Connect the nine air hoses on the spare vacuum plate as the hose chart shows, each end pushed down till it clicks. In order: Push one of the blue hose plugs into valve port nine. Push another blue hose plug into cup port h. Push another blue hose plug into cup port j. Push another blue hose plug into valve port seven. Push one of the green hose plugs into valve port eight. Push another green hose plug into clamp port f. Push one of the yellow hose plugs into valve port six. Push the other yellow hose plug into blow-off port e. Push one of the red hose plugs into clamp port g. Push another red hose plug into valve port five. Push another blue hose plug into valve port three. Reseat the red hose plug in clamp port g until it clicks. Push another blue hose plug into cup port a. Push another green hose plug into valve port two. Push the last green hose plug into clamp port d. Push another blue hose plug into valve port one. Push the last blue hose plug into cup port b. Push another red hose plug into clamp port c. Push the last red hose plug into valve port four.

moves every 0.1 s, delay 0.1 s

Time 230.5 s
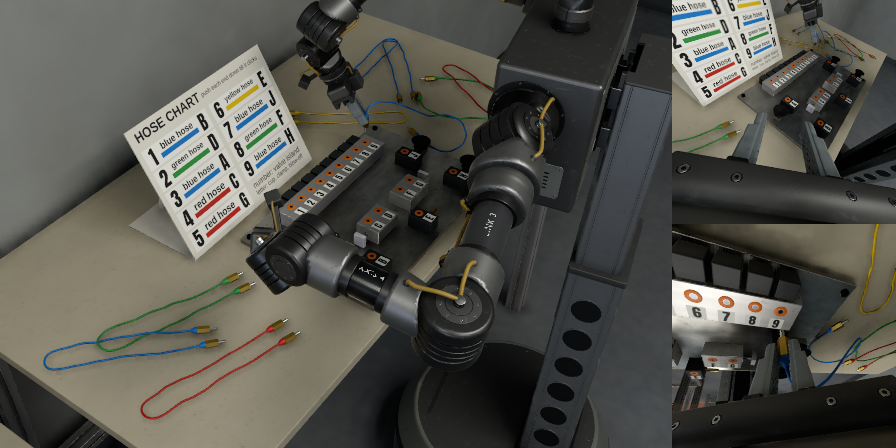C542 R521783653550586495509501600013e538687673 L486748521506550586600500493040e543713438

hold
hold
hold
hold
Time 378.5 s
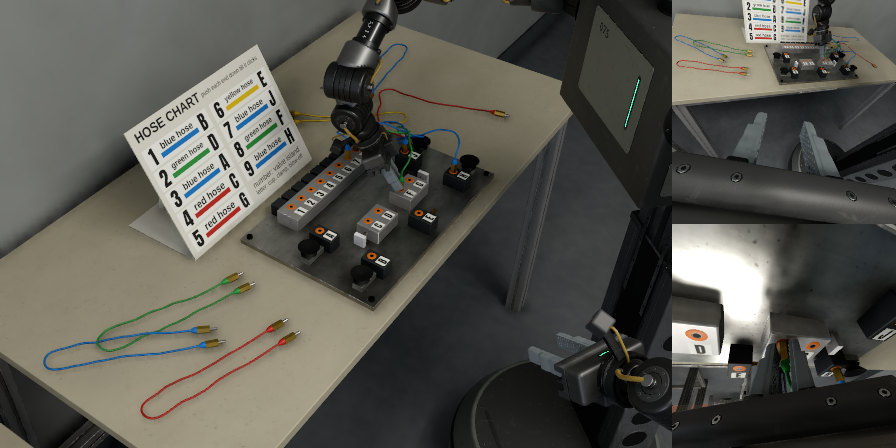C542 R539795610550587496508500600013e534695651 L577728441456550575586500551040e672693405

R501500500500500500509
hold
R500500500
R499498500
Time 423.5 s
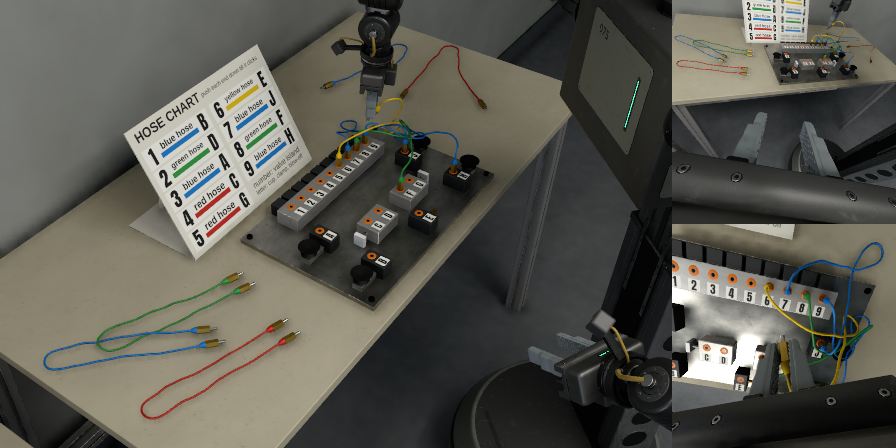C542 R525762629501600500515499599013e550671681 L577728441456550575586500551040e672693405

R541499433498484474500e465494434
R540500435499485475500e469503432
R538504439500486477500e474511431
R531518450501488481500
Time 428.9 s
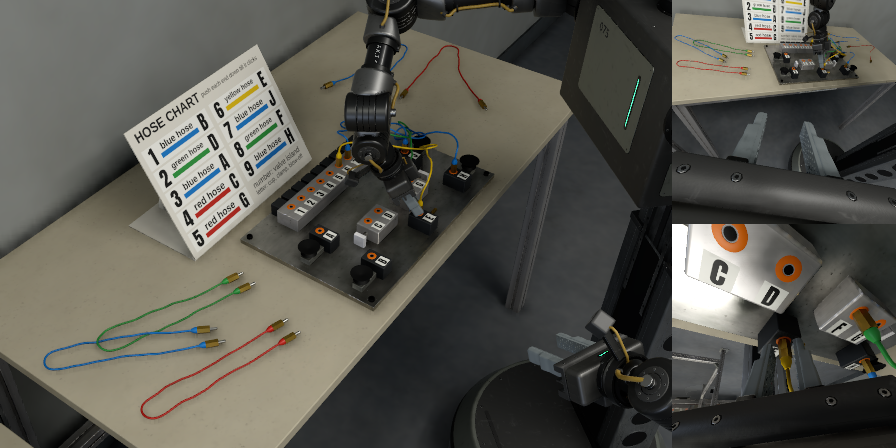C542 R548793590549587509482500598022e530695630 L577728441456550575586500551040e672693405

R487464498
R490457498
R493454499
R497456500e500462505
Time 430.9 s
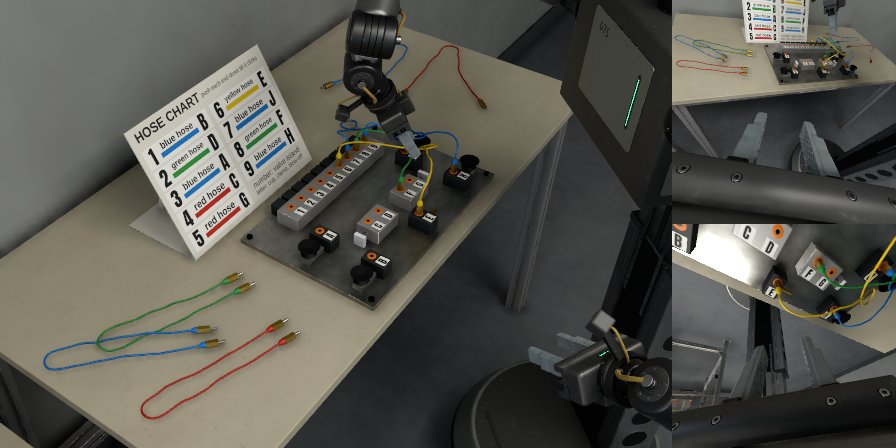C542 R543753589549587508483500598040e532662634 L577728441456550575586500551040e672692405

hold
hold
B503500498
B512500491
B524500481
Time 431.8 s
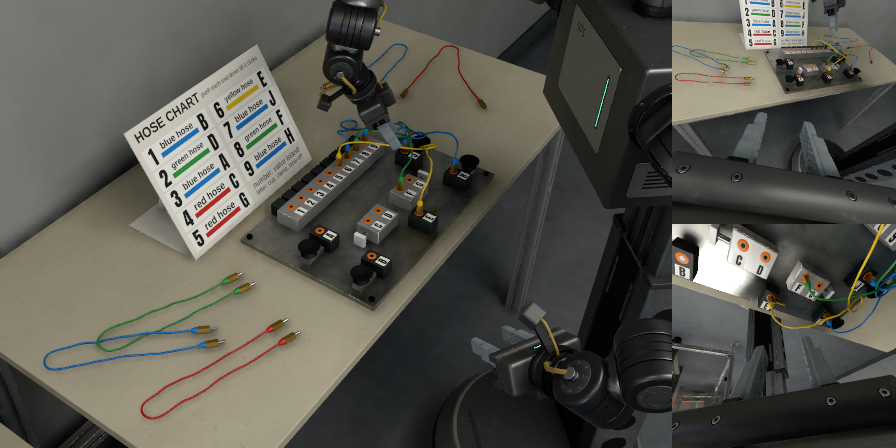C542 R531753596549587504491500600040e524662642 L553728445462550578590501543040e643693402

B562497452
B563497450
B560497454
B554498459
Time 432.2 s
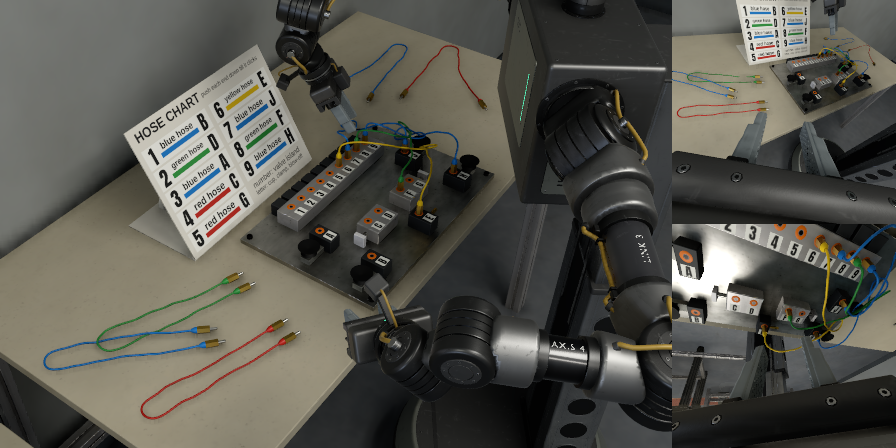C542 R510753611550587497506500600040e510662657 L509728458474550583596500529040e593693402

B546498464
B535499473
B523499483
L506498498 B510500492
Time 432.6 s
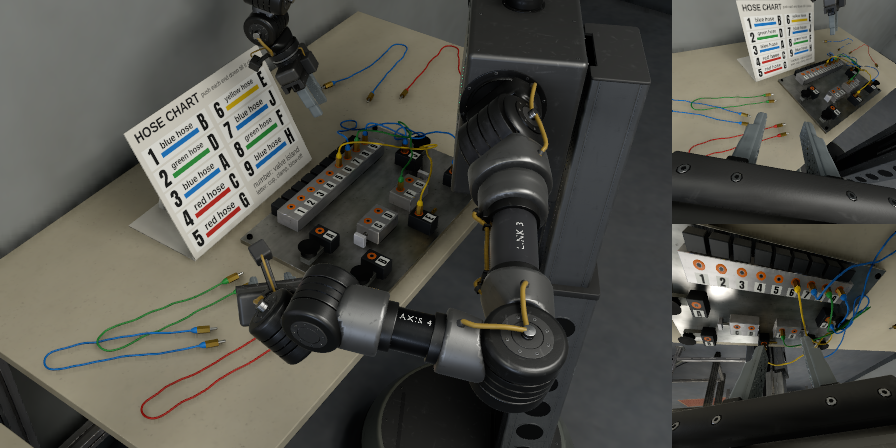C542 R495754624550586491517501599040e501662670 L477729473484550585598500519040e555693407

R504497498 B502500488
R503498498 B499500474
R501499501 L501499501 B499500456
R499502504 B500500447
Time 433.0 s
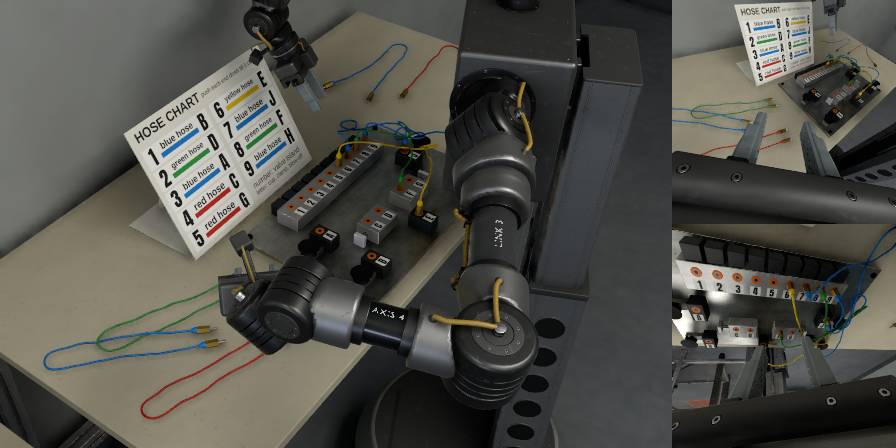C542 R497752628549587489521500598040e503662674 L473728477487550586599500514040e546693409

L497500505 B500500447
B500500459
B500500478
L503500495
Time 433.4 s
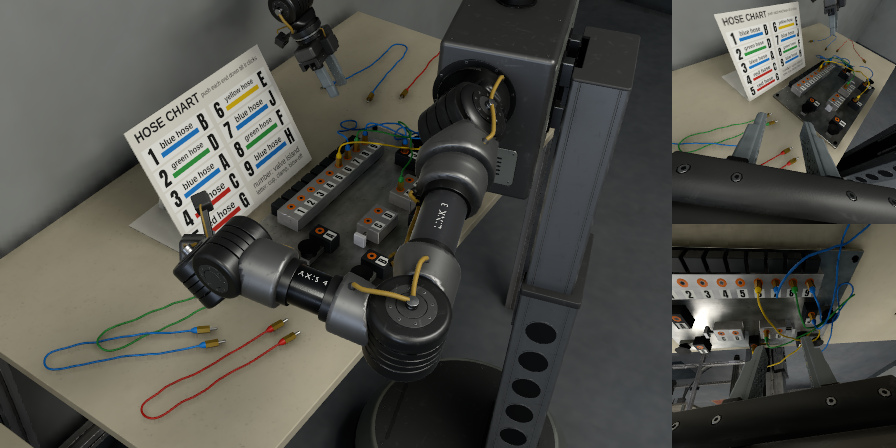C542 R506754643547586482535501594040e520662685 L460728497500550586600500500040e524692417

R500498496
hold
L499500501
L500499502
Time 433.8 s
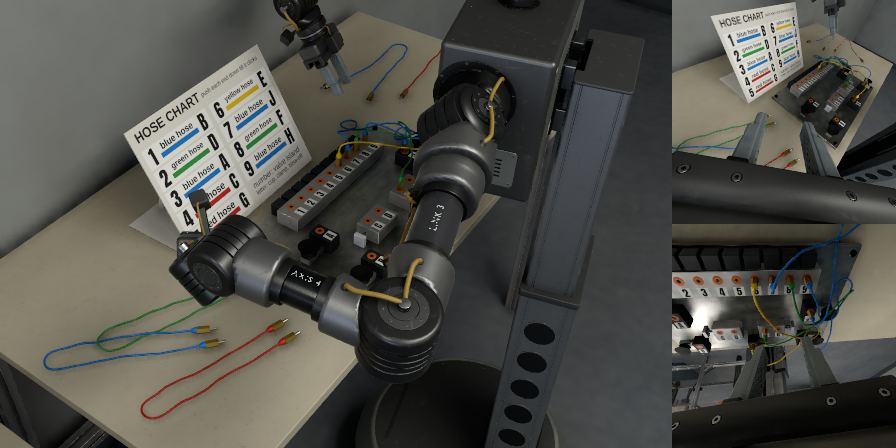C542 R508753642546587482536500593040e522662686 L460728497501550587600500499040e522693418

hold
hold
hold
hold
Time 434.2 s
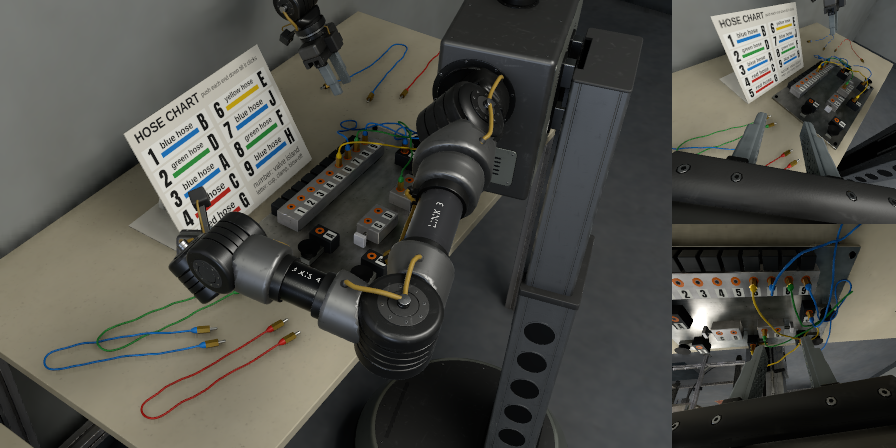C542 R508753643546587482536501593040e522662686 L460728497501550587600500499040e522693418

hold
R501501502
R504503507501498502500
R507506513502494506500
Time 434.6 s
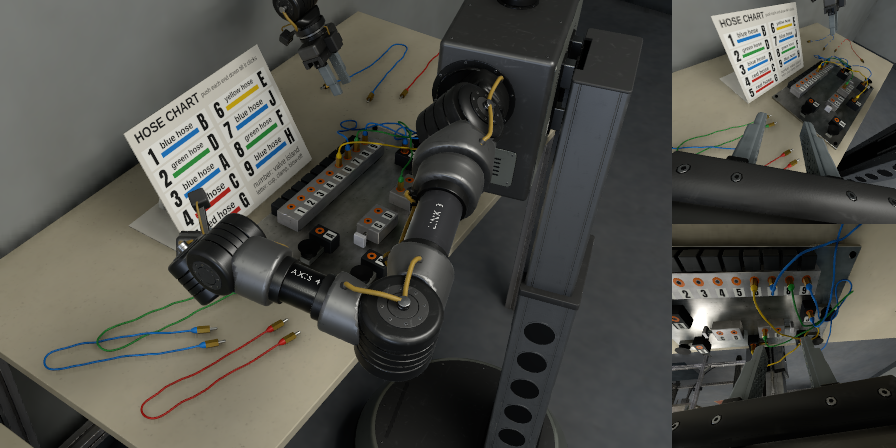C542 R508753642546587482536500593040e522662686 L460728497501550587600500499040e522693418

R513509526504489512500
R517512538505484516500
R522513549504480521500
R522513553503478523500
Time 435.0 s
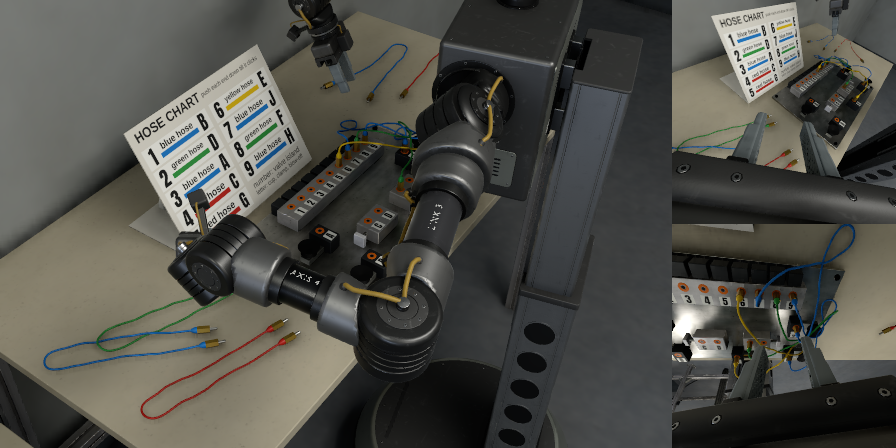C542 R512756652536593491523500597040e528660693 L460728497501550587600500499040e522693418

R523512554501477525500
R523512552500477525500e578518552
R523512551498477525500e597528552
R523513550496477524500
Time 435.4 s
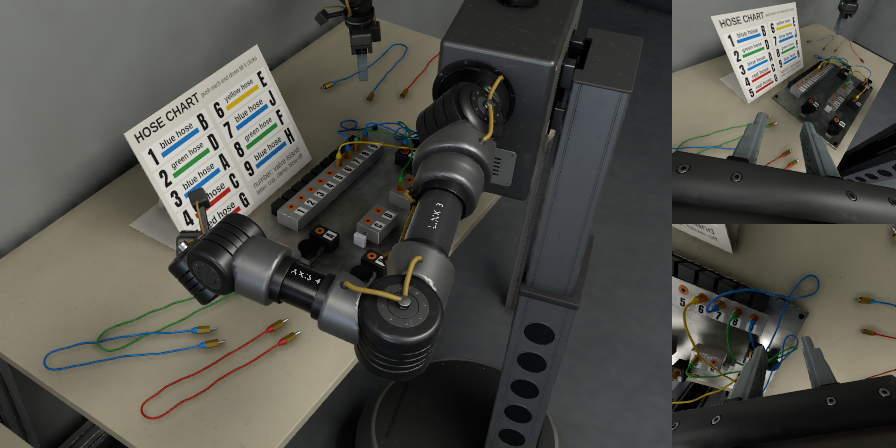C542 R520761672505600499492501600040e552662712 L460728497501550587600500499040e522693418

R523516549494476524500
R523520548492476524500
R524526548490476523500
R525530548488477522500
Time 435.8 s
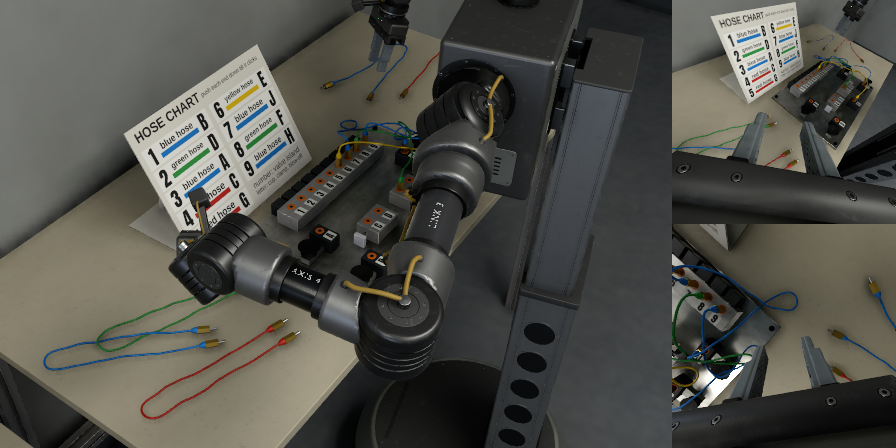C542 R529768691475596488461501592040e597677724 L460728497501550587600500499040e522693418

R525533548486477522500
R525532547485477521500
R525532545484478519500e485514502
R524530543484479517500e463519506
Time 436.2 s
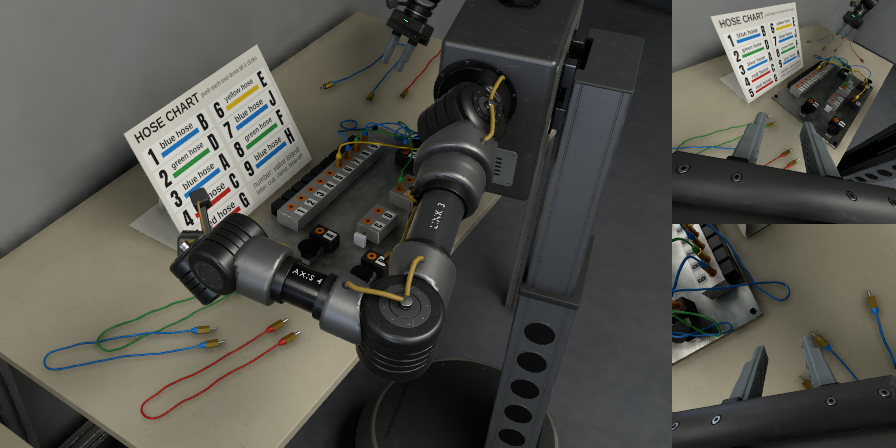C542 R539780709457581461434502575040e618686722 L461728497501550587600500499040e522693418

R522526536486481513500e455529505
R519520531488484510500e455535501
R516517526488487508500e460546495
R514515521490489507500
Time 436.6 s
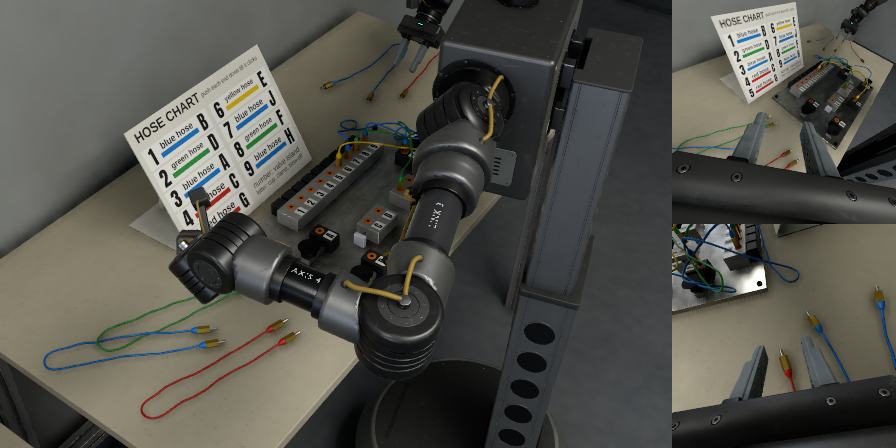C542 R548790725457562435417500555040e603696723 L460728497501550587600500499040e522693418

R513513516492490505500
R509509510494494503500
R504505504496497501500
hold
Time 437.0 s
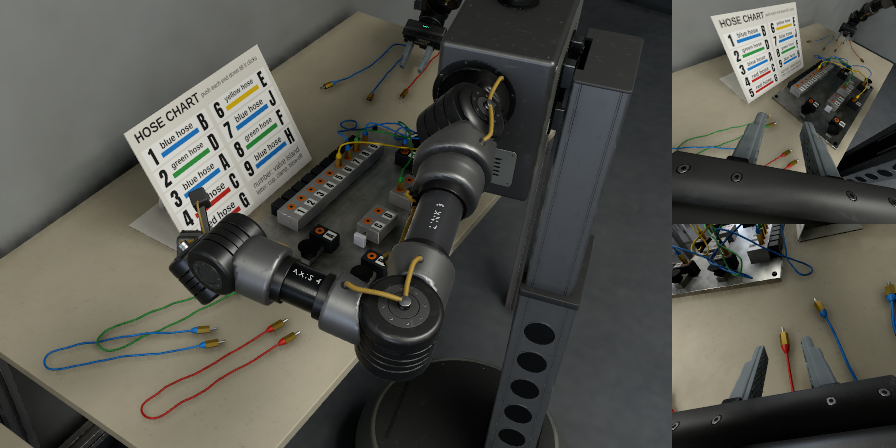C542 R554795732463551423410499543040e591716718 L460728497501550587600500499040e522693418

hold
hold
hold
hold
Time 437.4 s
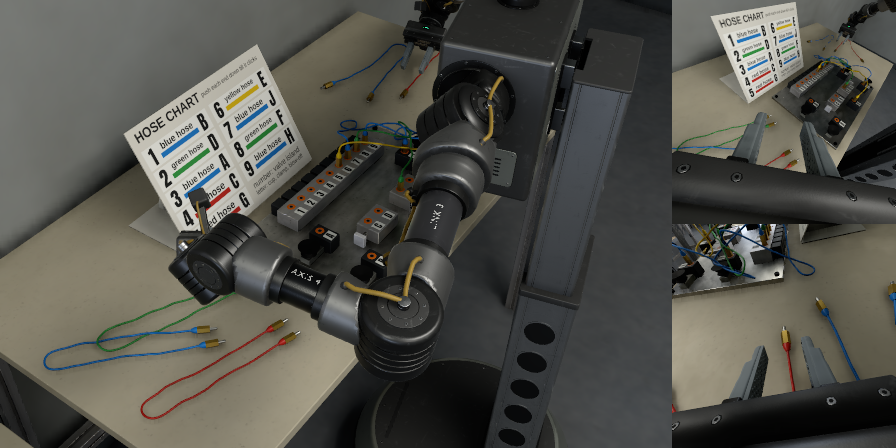C542 R554796732463550422409500542040e590720717 L460728497501550587600500499040e522693418

hold
R499500500
hold
hold
hold
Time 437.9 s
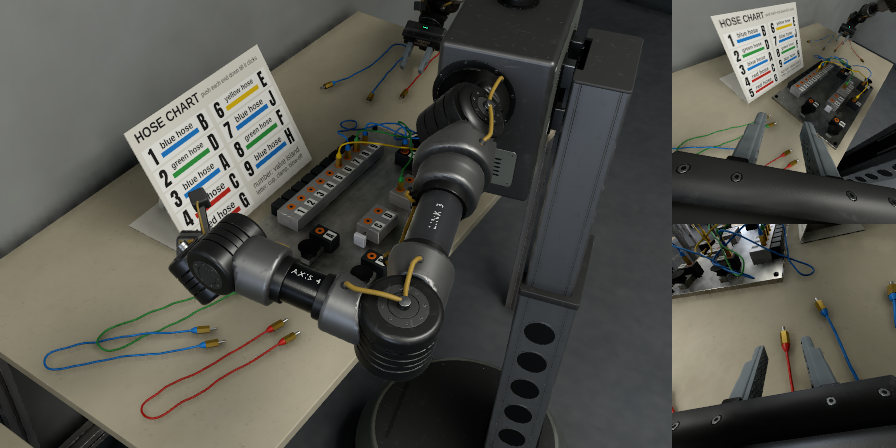C542 R553796732463550422409500542040e589720717 L460728497501550587600500499040e522693418

R499501498500500500488
R498503495
R496507490
R494510486
R493514483500501500500
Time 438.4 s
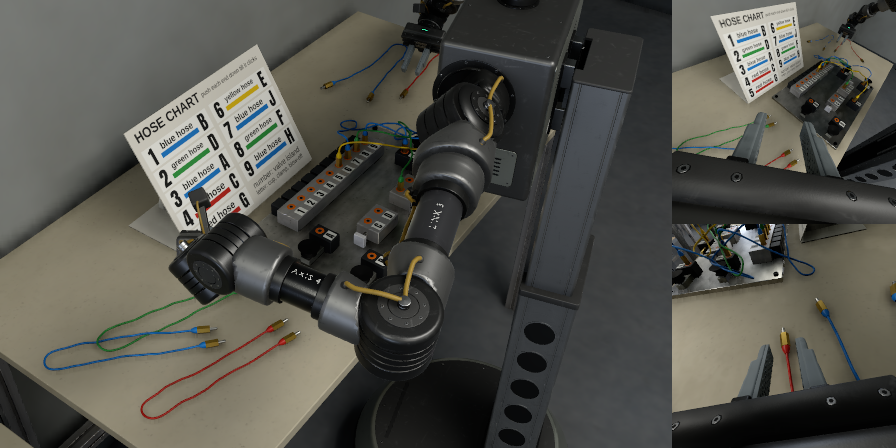C542 R553797730463550421409500542028e590719717 L460728497501550587600500499040e522693418

R493516482
R494516484
R494515487
R496513491
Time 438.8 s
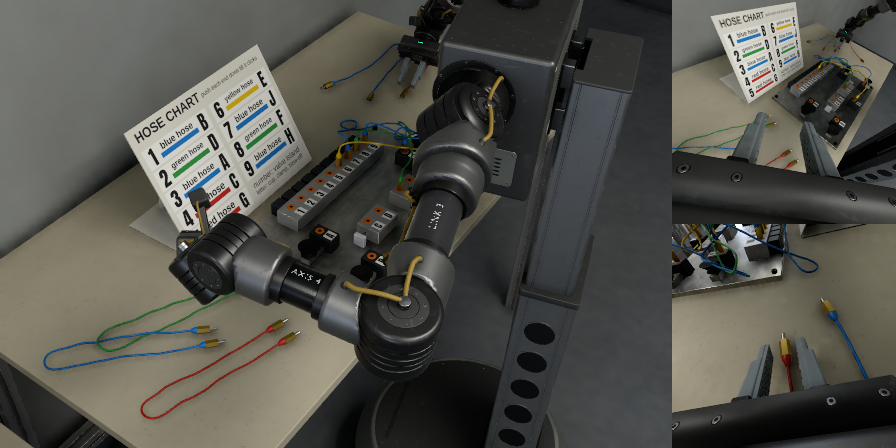C542 R550803723463550422410500543028e591719717 L460728497501550587600500499040e522693418

R497510494
hold
hold
R500501500
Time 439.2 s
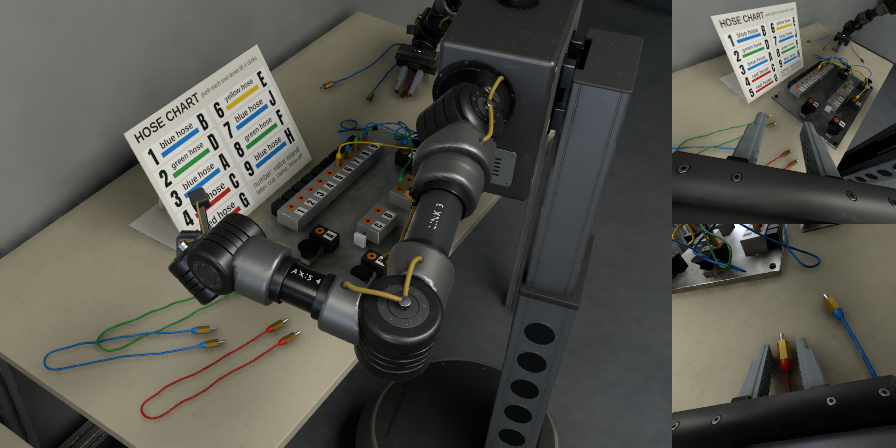C542 R549807721463550422410500543028e590722716 L460728497501550587600500499040e522693418

R500501500500500500472
hold
hold
hold
hold
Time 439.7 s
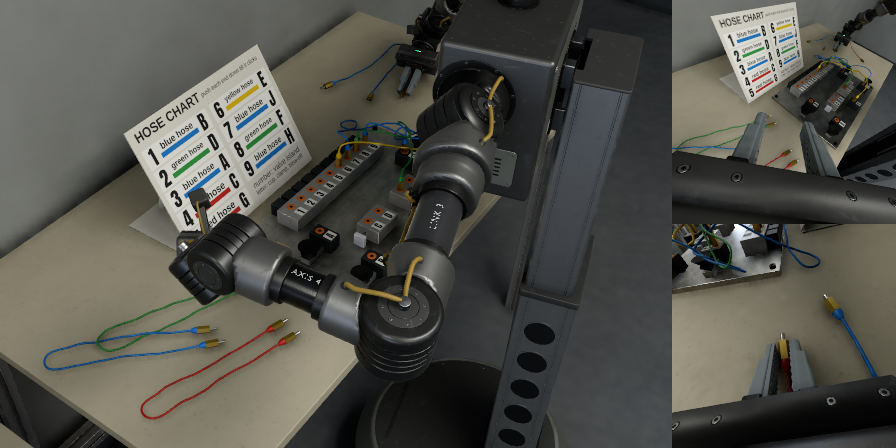C542 R549807721462549422410500543014e590722716 L460728497501550587600500499040e522693418

hold
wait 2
R499493500501501499500
R497484499502502499500
R494473497505505497500
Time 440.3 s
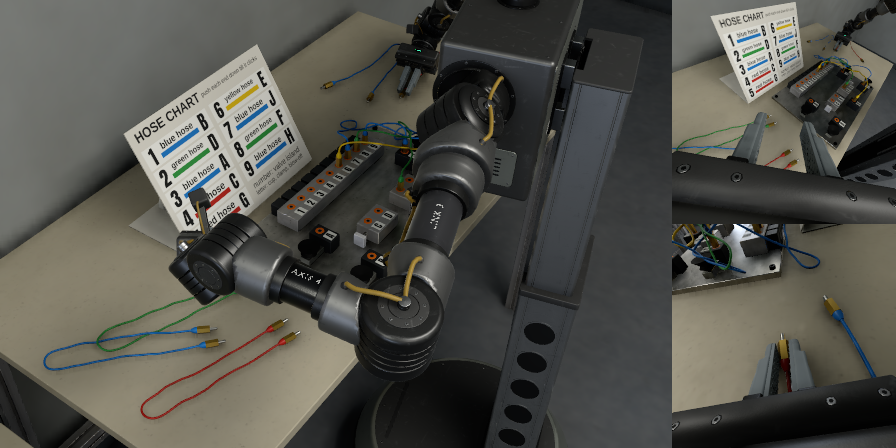C542 R548805721462550422410500544013e590721716 L460728497501550587600500499040e522693418

R490467493508508496500
R486463488512514493500e538436514
R481463482515518489500e548446506
R480462476517520486500e551459500
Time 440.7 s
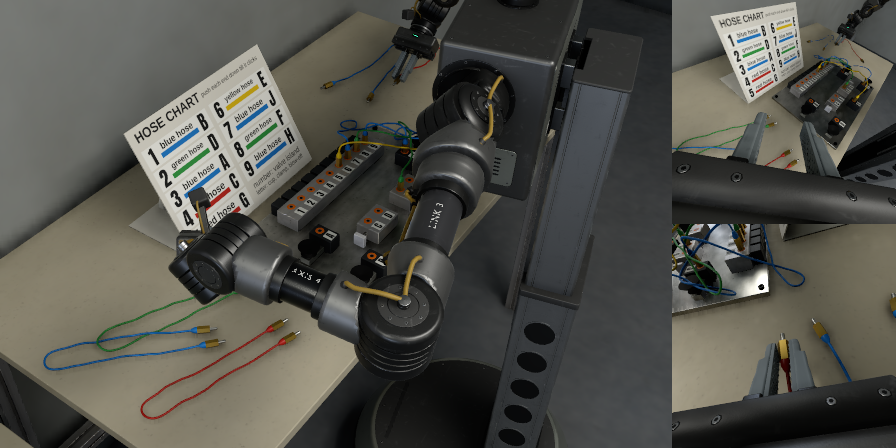C542 R543793718456562435418500557013e600699723 L460728497501550587600500499040e522693418

R477461471518521483500
R477461466517521482500
R477461462516521481500
R480462457514521480500
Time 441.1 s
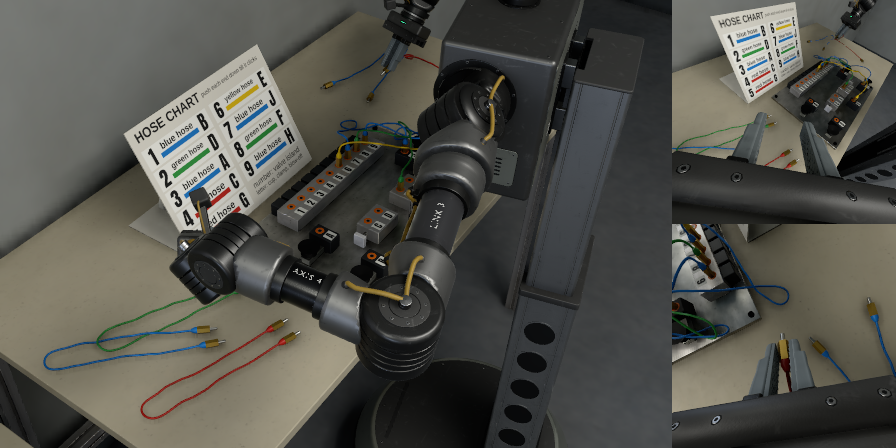C542 R535778706458584466438501578013e616687722 L461728497501550587600500499040e522693418

R482465452512521480500
R486472447510521480500
R489479441509520479500e393473498
R494488437508520478500e378467485
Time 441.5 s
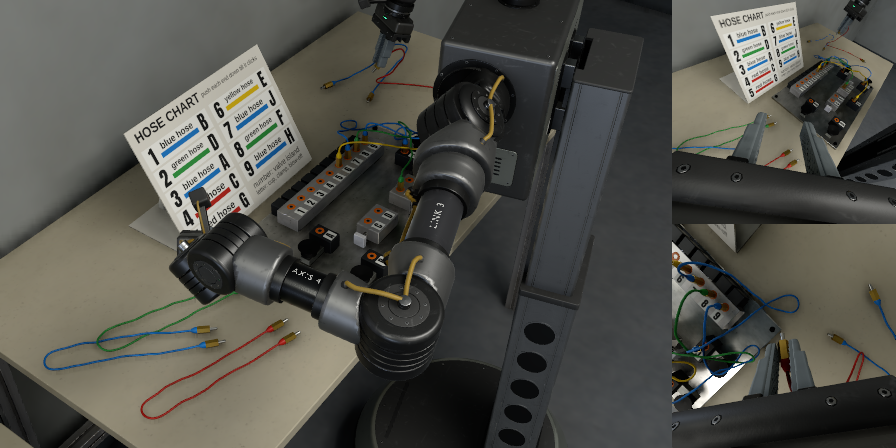C542 R529765687476596489463501593013e600682724 L460728497501550587600500499040e522693418

R499493433507520477500e372465467
R505498430504520477500e383469452
R511499428502520477500e399473443
R518500428501520477500e416485440
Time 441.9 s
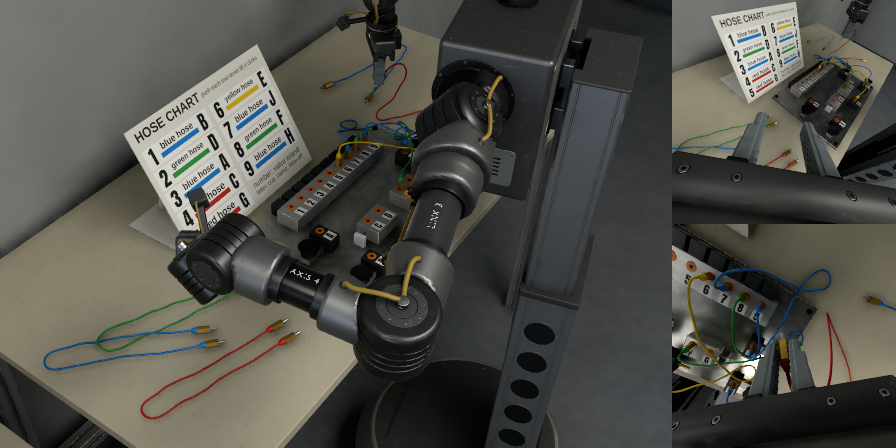C542 R528762661503600500489500599013e553669714 L460728497501550587600500499040e522693418

R523500430499520477500e437499448
R528502431497521477500e453515458
R530504434495521477500e467530469
R528514444495518480500e476541478
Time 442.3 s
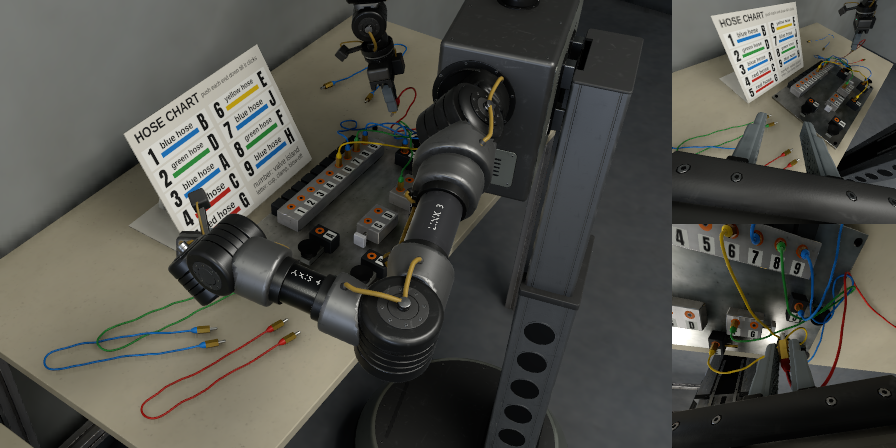C542 R537762634531595495517499599013e527667693 L460728497501550587600500499040e522693418

R523528457495514484500e483547485
R516541472496509490500
R508551486497504495500
R503547495
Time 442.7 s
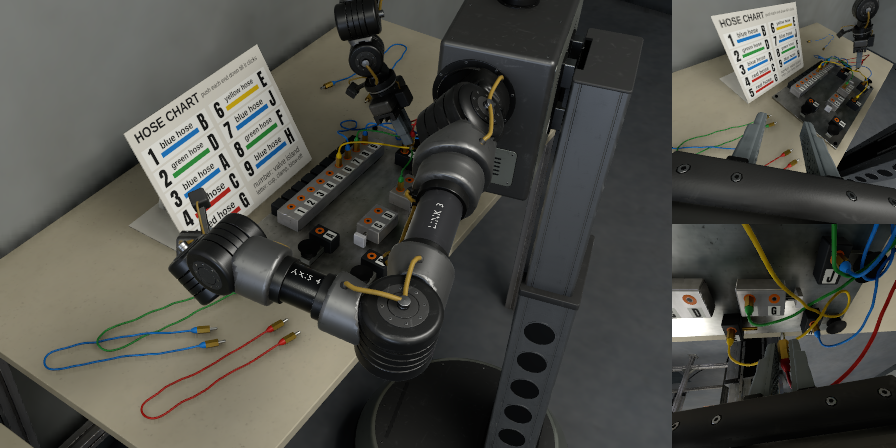C542 R545774620547587484533499594013e519684686 L460728497501550587600500499040e522692418

R501537499
R500521500
R500509500
hold
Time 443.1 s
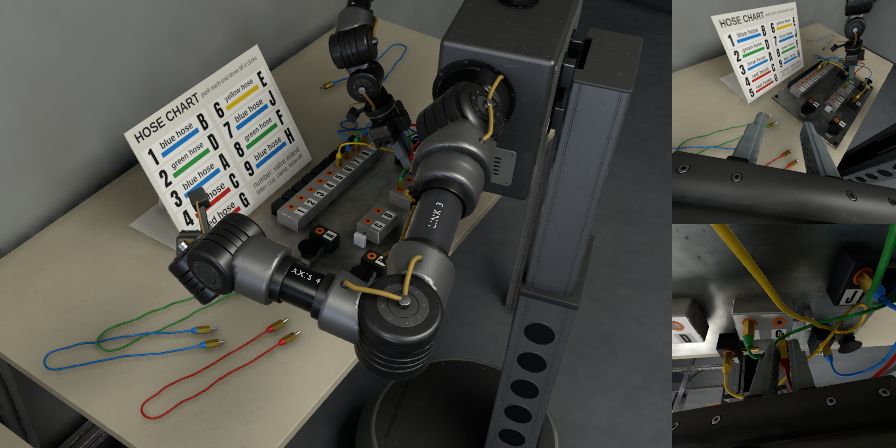C542 R545787619547587483533500594013e519697684 L460728497501550587600500499040e522692418

R500500500500501500500
R500500500
hold
R500503500
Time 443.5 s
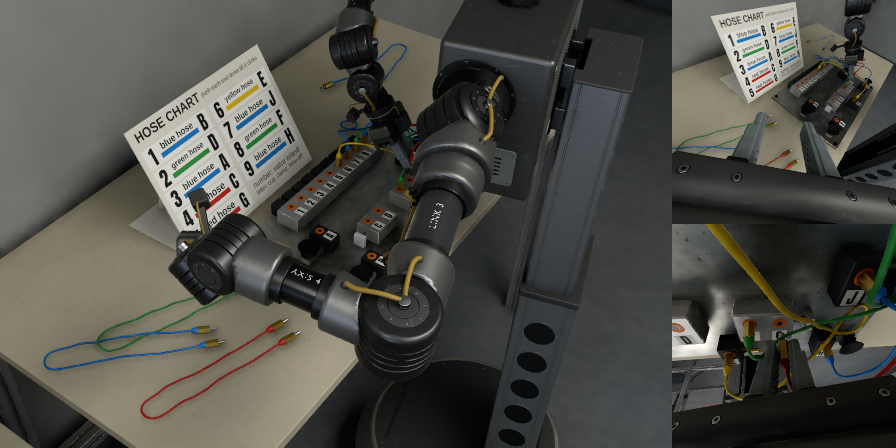C542 R545787619547587483534500594013e519697685 L460728497501550587600500499040e522692418

R500505499
R500506499
R500506500
R500506501
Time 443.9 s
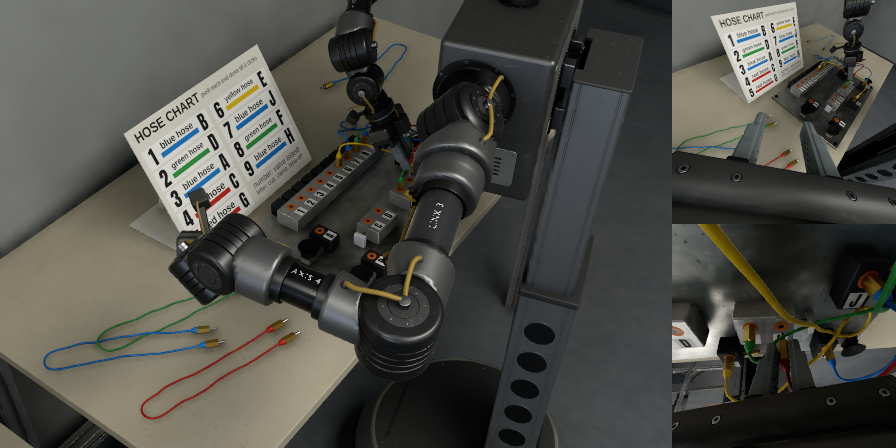C542 R545789619547587483534500594013e519699684 L460728497501550587600500499040e522692418

R501506501
R501506500
R500507500
R500507500
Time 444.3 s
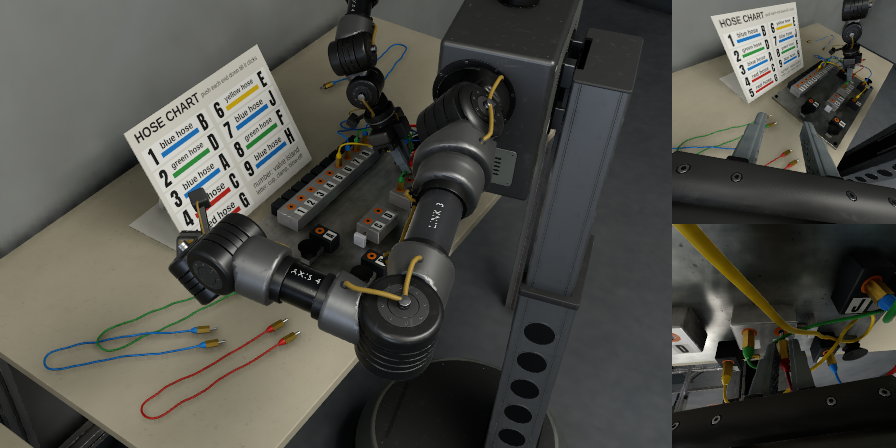C542 R545791619547586483534500594013e520700684 L460728497501550587600500499040e522692418

R500507500
R500506500
R499507501
R500508501
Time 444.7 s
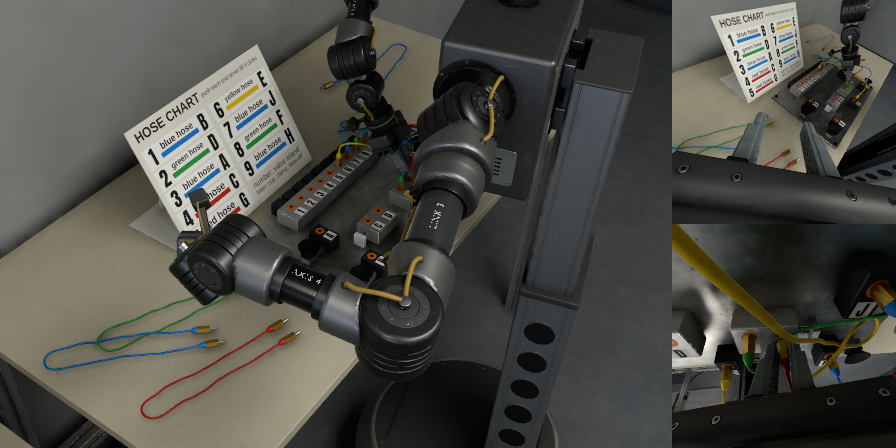C542 R545793619548586483534500594013e520702684 L460728497501550587600500499040e522692418

R500509501
R500509501
R500510501
R500512501
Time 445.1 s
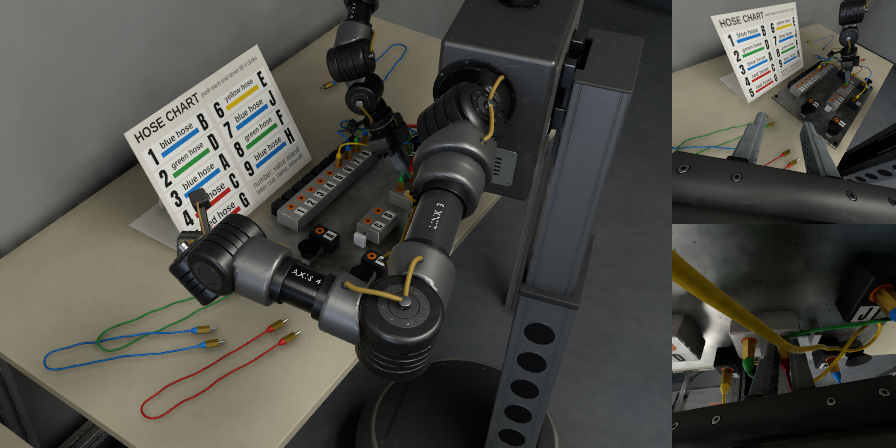C542 R545794619548586482534500594013e520703683 L460728497501550587600500499040e522692418

R500512501
R499500501500500500500
R499500501501500501500
hold
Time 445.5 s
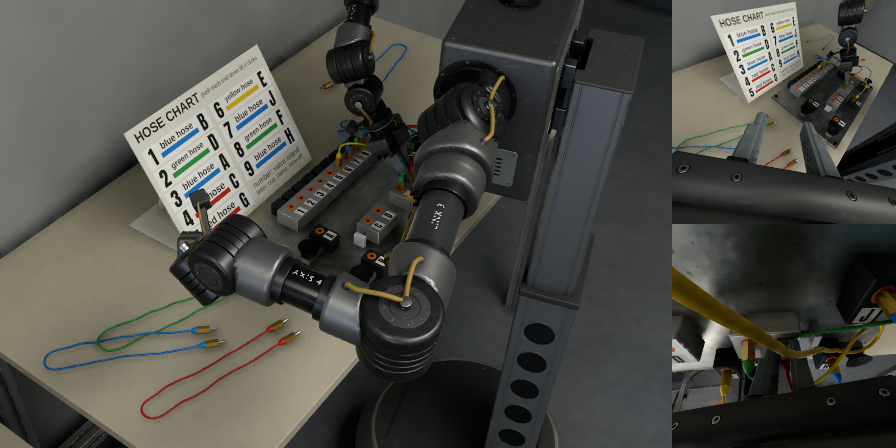C542 R545795619549585482534501594013e520704683 L461728497501550587600500499040e522692418

hold
hold
hold
R499502501
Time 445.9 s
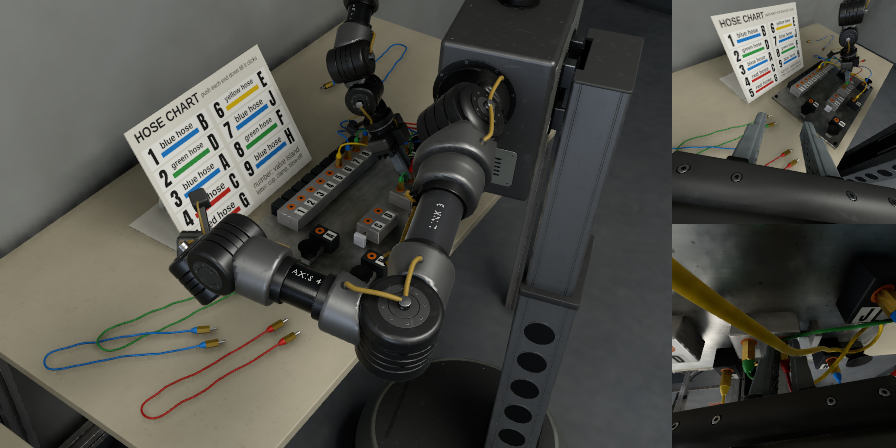C542 R545795619548586482534500594013e520704683 L460728497501550587600500499040e522693418

R499506501501500501500
R499510501
R499511502
hold
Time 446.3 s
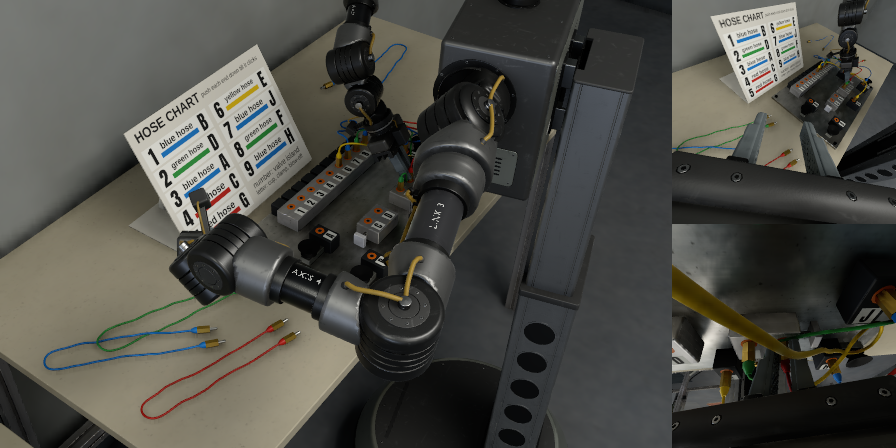C542 R545795619549586483534500594013e520704683 L461728497501550587600500499040e522692418

hold
hold
R499506501
R499504501
R499502501
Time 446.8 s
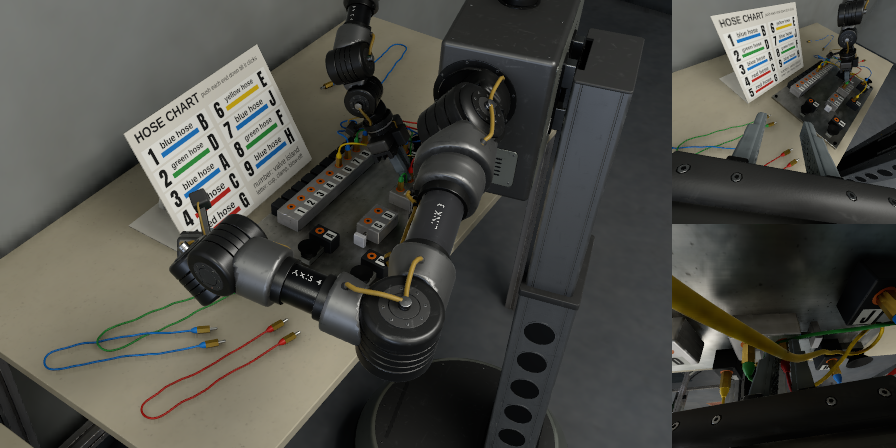C542 R545795619549586483534500594013e520704683 L461728497501550587600500499040e522692418

R499500501
R499499501
hold
hold
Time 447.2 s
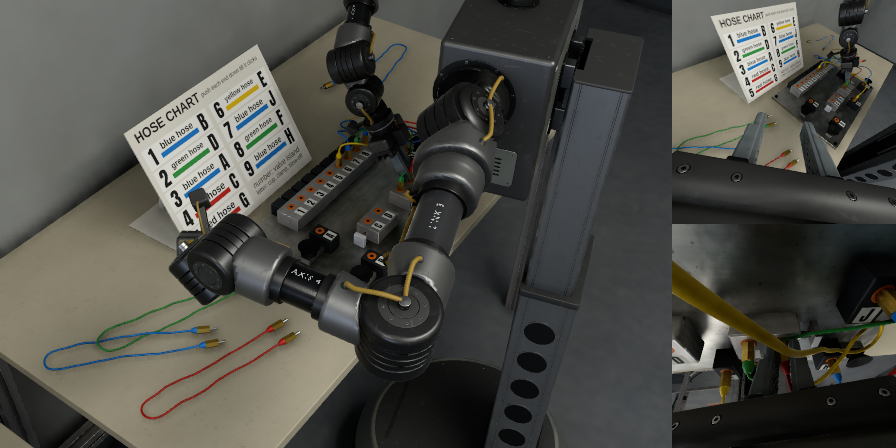C542 R545795619548586483534500594013e520704683 L460728497501550587600500499040e522693418

R499497501
R499493502
R499488502
R499487502
R499488501
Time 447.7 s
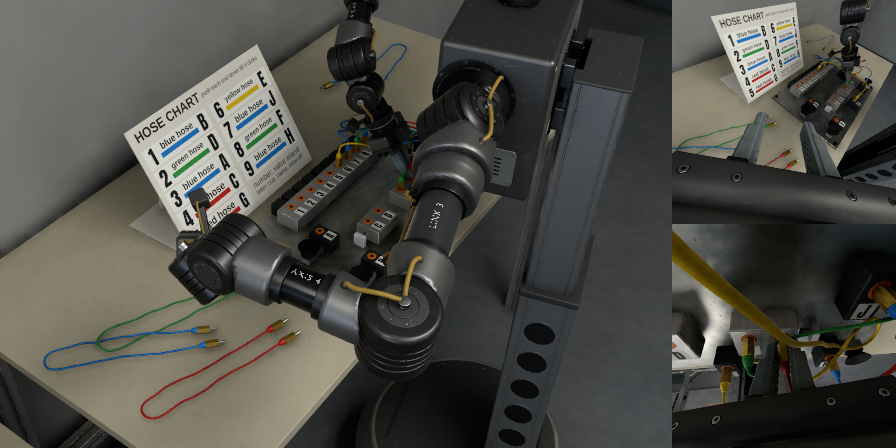C542 R545793619548586483534500594013e520703684 L460728497501550587600500499040e522693418

R500490500
R500493500
hold
hold
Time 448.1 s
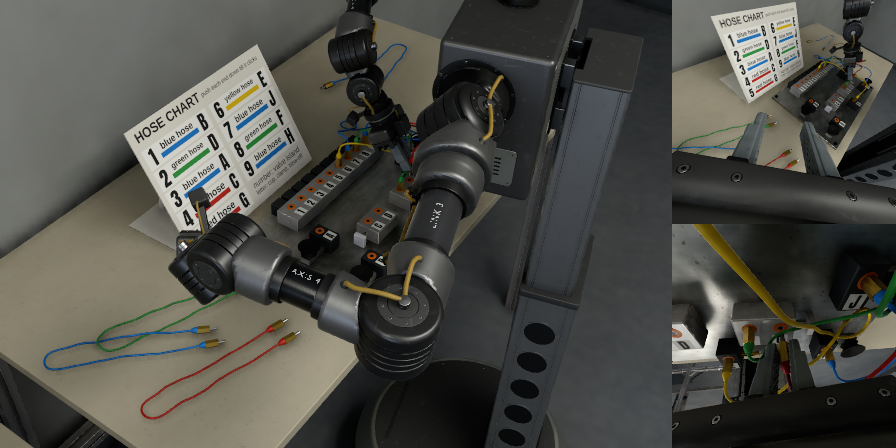C542 R545789619547587483534500594013e520700684 L460728497501550587600500499040e522692418

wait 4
R501500499
hold
hold
hold
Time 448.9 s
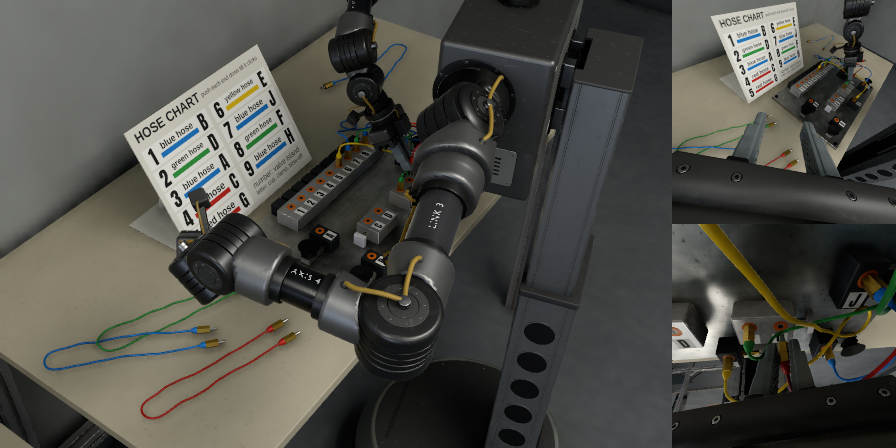C542 R545788619547586483534500594013e520700684 L460728497501550587600500499040e522692418

R498502500
R496503500
R494504499500500501500
R493505499
R496506499
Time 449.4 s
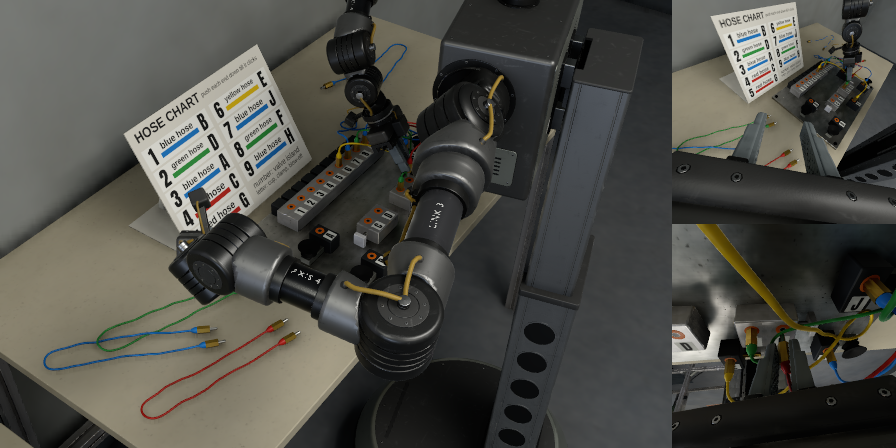C542 R544789619547587483534500594013e519700683 L460728497501550587600500499040e522692418

R500507500
R504505501
R507502502
R509500502
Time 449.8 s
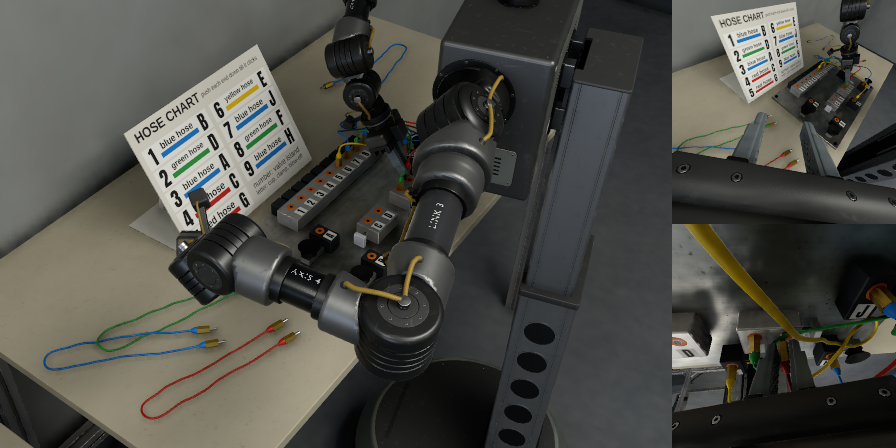C542 R544792618547587483534500594013e519702683 L460728497501550587600500499040e522692418

R508500502
R503500501
R498500500
R497500499
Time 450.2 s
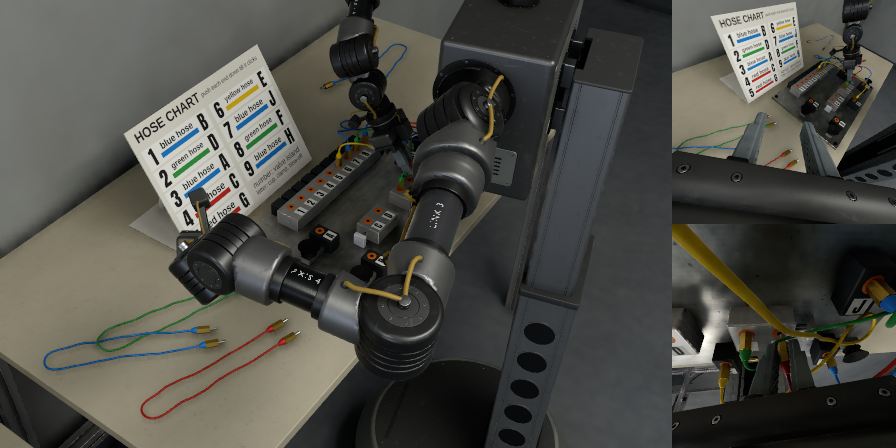C542 R546792619547587483534500594013e520702684 L460728497501550587600500499040e522692418

hold
hold
hold
R500501500
R500503500
